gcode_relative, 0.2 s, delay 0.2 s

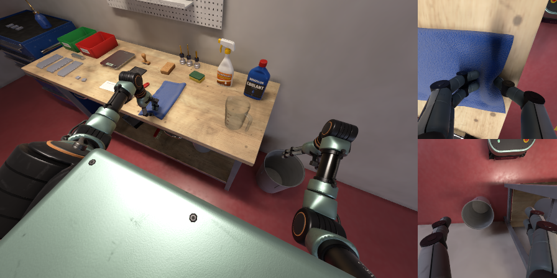R 545 -237 920, 0 0 -100, 0 100 0, 126, tips 0 -75 146, 12 74 147, -12 74 147. L 505 570 917, 15 2 -99, -98 -10 -15, 24, tips 0 19 143, 12 -22 145, -12 -21 145. Camera 117 31 1549, 48 23 -85, 43 -90 0

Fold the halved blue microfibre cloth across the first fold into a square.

T1 G91 G1 X-0.4 Y0.0 Z0.2
T2 G91 G1 X2.5 Y0.1 Z-1.4 A0.2 B-1.5 C0.0 S9.7
T2 M100 (thumb) 0.0 -3.1 0.2
T2 M100 (index) 0.0 1.9 0.5
T2 M100 (middle) 0.0 1.9 0.5
